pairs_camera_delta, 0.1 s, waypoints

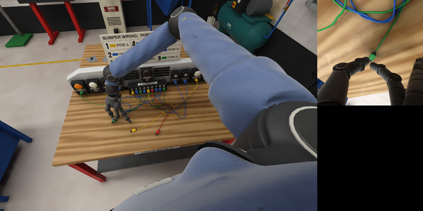R -320 77 997, -19 71 68, 89 42 -19, 57, tips 0 -12 177, 15 125 157, -15 10 178. Base. Head -30 53. Camera 1755, 0 -60 -80

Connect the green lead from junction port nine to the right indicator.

position x=+2 y=-2 z=+1 rotation rx=+0.0 ry=+0.1 rz=+0.3 grip=+1 thumb thumb_x=+0 thumb_y=+0 thumb_z=+0 index index_x=+0 index_y=+4 index_z=-4 middle middle_x=+0 middle_y=+0 middle_z=+0 | base forward=+0 left=+0 turn_left=+0.0 | head pan=+0.5 tilt=-0.1
